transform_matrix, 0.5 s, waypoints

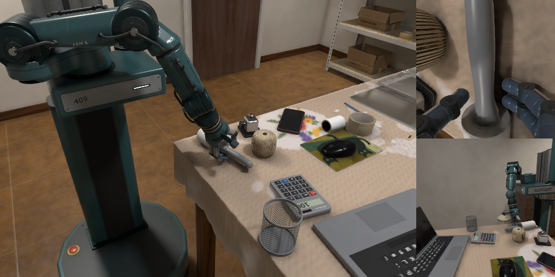R 264 321 28, -7 48 -88, 16 -86 -48, 33, tips 0 -24 122, 10 23 123, -10 23 123. Camera 898 -113 596, -72 41 -56, 50 87 0
matrix: 0.985 0.159 -0.072 0.264 0.174 -0.862 0.477 0.321 0.014 -0.482 -0.876 0.028; gripper: 0.033; thumb: 0.000 -0.024 0.122; index: 0.010 0.023 0.123; middle: -0.010 0.023 0.123

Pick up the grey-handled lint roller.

matrix: 0.985 0.158 -0.070 0.263 0.172 -0.861 0.479 0.322 0.015 -0.483 -0.875 0.027; gripper: 0.025; thumb: 0.000 -0.020 0.122; index: 0.010 0.018 0.123; middle: -0.010 0.019 0.123
